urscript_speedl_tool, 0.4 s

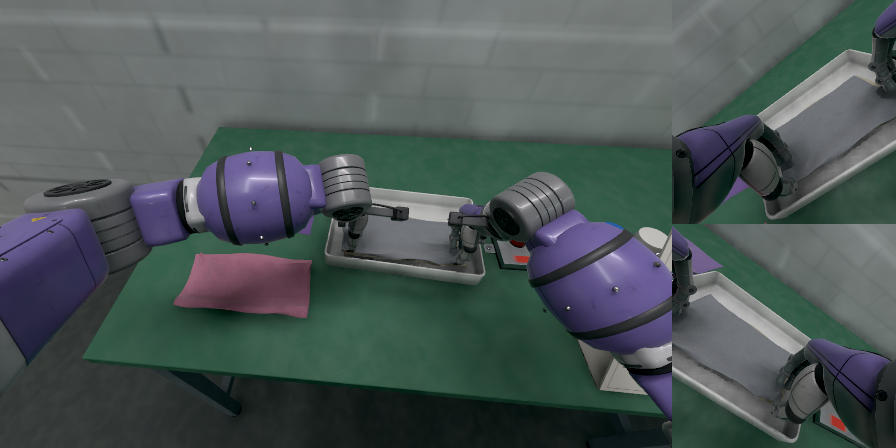R 241 486 339, -2 99 -14, 16 14 98, 24, tips 15 27 124, 24 66 125, 7 67 125, -10 40 66. L 36 485 370, -2 99 -13, -16 -13 -98, 24, tips 15 -27 124, 23 -66 125, 6 -67 125, -10 -40 66. Base. Head 12 50. Camera 539, 0 77 64, 100 0 0

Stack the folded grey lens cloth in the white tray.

speedl(in_tool([0.002, -0.008, -0.030, 0.00, 0.00, 0.00]), a=5) # right
rq_move(191) # right
set_thumb([0.000, 0.000, 0.000]) # right
set_index([0.000, 0.000, 0.000]) # right
set_middle([0.000, 0.000, 0.000]) # right
set_ring([0.000, 0.000, 0.000]) # right
speedl(in_tool([-0.001, 0.005, -0.026, 0.00, 0.00, 0.00]), a=5) # left
rq_move(190) # left
set_thumb([0.000, 0.000, 0.000]) # left
set_index([0.000, 0.000, 0.000]) # left
set_middle([0.000, 0.000, 0.000]) # left
set_ring([0.000, 0.000, 0.000]) # left
set_base([0.000, 0.000, 0.000])
set_head([0.00, 0.00])
